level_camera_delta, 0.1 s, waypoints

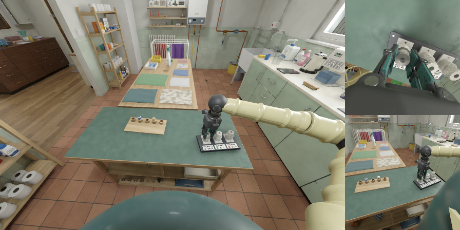R 214 560 437, 0 100 0, 99 0 13, 31. Camera 644, 0 68 73, 100 0 0

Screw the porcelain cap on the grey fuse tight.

R500499500500538500495
